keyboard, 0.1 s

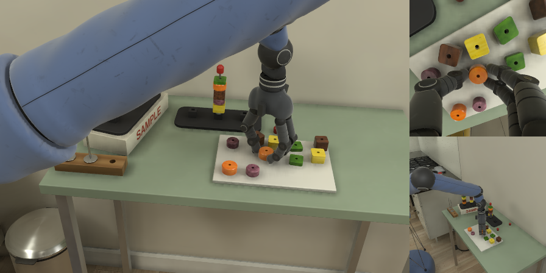R 164 641 903, 1 100 -1, 81 -2 -59, 29, tips 0 -28 177, 15 25 178, -15 22 179. Base. Camera 674, 1 56 83, 100 -1 0

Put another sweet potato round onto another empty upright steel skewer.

> r14 w1 x16 thumb 0 5 -1 index 0 -4 -1 middle 0 -3 -1
